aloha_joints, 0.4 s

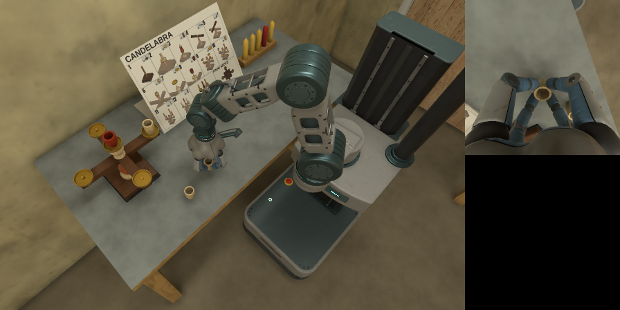R joints -5 66 14 123 0 43 -74, 384 -266 58, 0 0 -100, 97 24 0, 24, tips 0 -22 156, 22 0 157, 0 21 158, -21 0 157. Torso joints 596. Base. Camera 688 142 938, -37 -36 -86, -71 70 1
[-0.086, 1.143, 0.246, 2.138, -0.003, 0.757, -1.300, 0.15, 0.000, -0.022, 0.156, 0.022, 0.000, 0.157, 0.000, 0.021, 0.158, -0.021, 0.000, 0.157, 0.596, 0.000, 0.000, 0.000]

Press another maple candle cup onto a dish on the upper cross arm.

[-0.077, 1.023, 0.201, 1.860, 0.002, 1.085, -0.882, 0.06, 0.000, 0.001, 0.144, -0.012, 0.000, 0.134, 0.000, -0.015, 0.133, 0.014, 0.000, 0.134, 0.596, 0.000, 0.000, 0.000]
